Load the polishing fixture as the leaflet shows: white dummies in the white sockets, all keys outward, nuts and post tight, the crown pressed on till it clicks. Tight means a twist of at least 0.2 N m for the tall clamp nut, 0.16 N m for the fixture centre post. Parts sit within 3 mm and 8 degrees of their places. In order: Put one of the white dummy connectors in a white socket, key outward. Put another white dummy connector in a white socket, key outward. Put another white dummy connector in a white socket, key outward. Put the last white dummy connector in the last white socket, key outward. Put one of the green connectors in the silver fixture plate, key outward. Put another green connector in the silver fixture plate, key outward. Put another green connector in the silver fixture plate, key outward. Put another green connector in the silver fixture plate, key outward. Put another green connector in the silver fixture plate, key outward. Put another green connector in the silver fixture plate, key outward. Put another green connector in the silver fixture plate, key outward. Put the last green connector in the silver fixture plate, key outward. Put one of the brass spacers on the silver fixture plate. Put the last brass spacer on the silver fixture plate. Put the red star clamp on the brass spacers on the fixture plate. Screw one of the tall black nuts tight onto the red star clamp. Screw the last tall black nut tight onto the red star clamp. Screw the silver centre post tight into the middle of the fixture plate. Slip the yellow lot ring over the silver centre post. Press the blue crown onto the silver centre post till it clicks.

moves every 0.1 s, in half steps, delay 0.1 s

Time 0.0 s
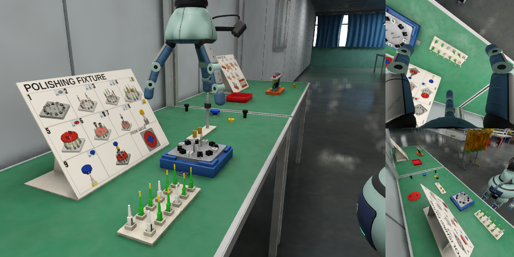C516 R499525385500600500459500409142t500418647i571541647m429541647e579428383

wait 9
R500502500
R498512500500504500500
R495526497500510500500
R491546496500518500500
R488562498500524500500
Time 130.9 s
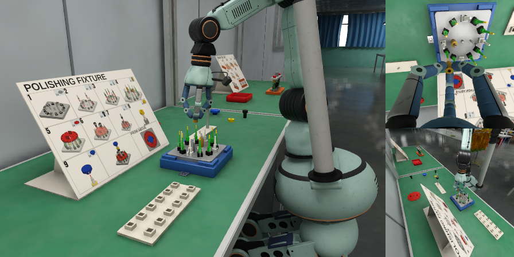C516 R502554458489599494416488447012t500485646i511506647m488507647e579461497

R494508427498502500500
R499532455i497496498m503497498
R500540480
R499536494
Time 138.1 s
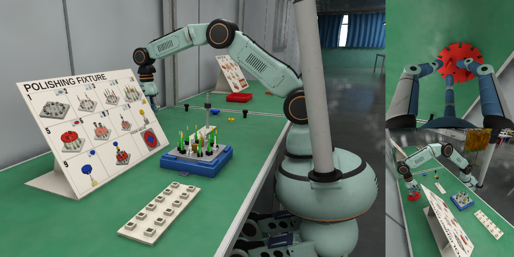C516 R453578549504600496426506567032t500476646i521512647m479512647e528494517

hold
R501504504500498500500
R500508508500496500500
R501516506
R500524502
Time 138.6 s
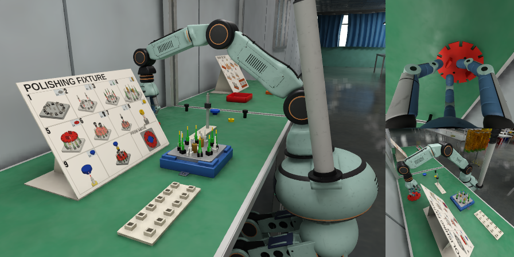C516 R453580550504600496425506565032t500476646i521512647m479512647e527495518

R500524500
R500520500
R502512502
R502506502
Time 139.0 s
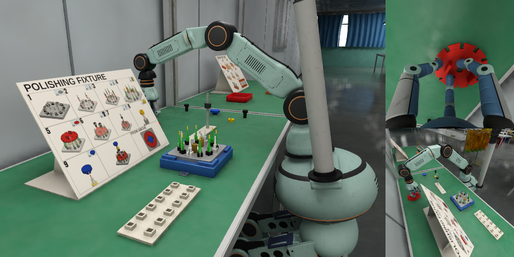C516 R454584550504600496425506565032t500476646i521512647m479512647e527496518

R500502500
hold
Rt500505500i496497500m504498500
hold
Rt500505500i495497500m504498500
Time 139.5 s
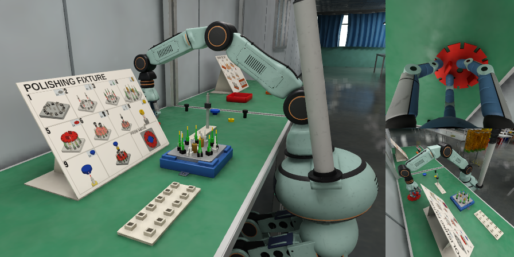C516 R454584550504600496425506565028t500479647i519511647m481511647e527496518

Rt500505500i495497500m504497500
Rt500505500i495498500m504497500
Rt500505500i495497500m504497500
Rt500505500i495497500m505498500
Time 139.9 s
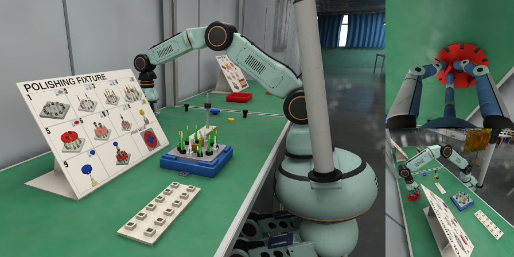C516 R454584550504600496425506565016t500485647i514508647m485508647e527496518

Rt500499500i495497500m505498500
Ri500500499m505497500
Rt500505498i495497497m504497498
Rt500513495i489493493m509494494
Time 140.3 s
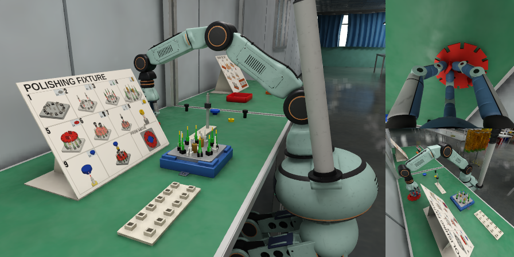C516 R454584550504600496425506565011t500484647i510507647m490506647e527496518

Rt500518492i482489489m515490489
Rt500518490i483488488m515488488
R500496500t500518490i486487489
R500482500i487487490m513488490
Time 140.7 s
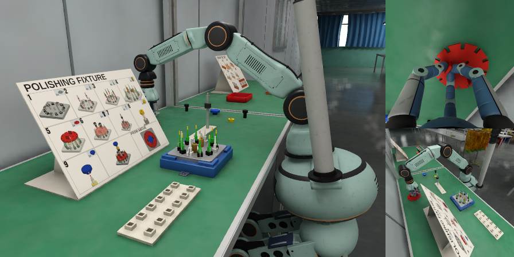C516 R454584550504600496425506565004t500488646i505506645m493506645e527496518

R500462500t500517491i485488489m515489489
R500446500
R500436500
R500432500
